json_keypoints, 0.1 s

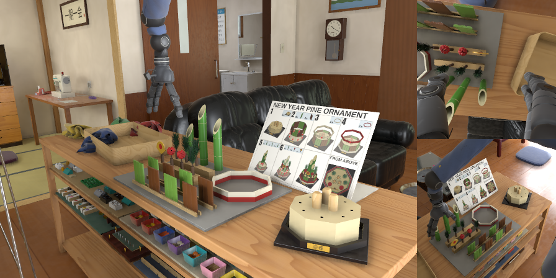R 785 150 245, 0 0 -100, 0 100 0, 152, tips 0 -92 177, 15 90 178, -15 90 178. Camera -19 -967 476, 66 71 -25, 73 -69 -4
{"arm": {"points": [785.3, 150.1, 364.6, 785.0, 64.3, 244.3, 785.1, 236.6, 244.9], "thumb": [0.0, -91.8, 176.7], "index": [15.2, 90.2, 178.2], "middle": [-15.2, 90.2, 178.2]}}

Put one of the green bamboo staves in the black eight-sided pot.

{"arm": {"points": [783.5, 146.7, 374.8, 784.6, 61.0, 254.5, 781.7, 233.3, 255.2], "thumb": [0.0, -86.8, 176.7], "index": [15.2, 85.2, 178.2], "middle": [-15.2, 85.2, 178.2]}}
